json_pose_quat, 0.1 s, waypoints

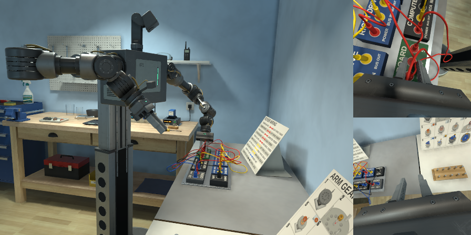R 467 -361 331, 65 30 -70, 42 -91 0, 32. L 323 325 52, 19 -54 -82, -94 -33 0, 24. Base. Camera 939 -1066 513, -50 85 -16, 86 51 3
{"right": {"position": [0.467, -0.361, 0.331], "rotation": [0.082, -0.901, -0.200, -0.377], "gripper": 0.032}, "left": {"position": [0.323, 0.325, 0.052], "rotation": [0.175, 0.778, -0.552, 0.244], "gripper": 0.024}, "base": [0.000, 0.000, 0.000]}

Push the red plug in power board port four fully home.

{"right": {"rotation": [0.084, -0.903, -0.197, -0.373]}, "left": {"position": [0.323, 0.325, 0.051], "rotation": [0.173, 0.778, -0.552, 0.247], "gripper": 0.000}}
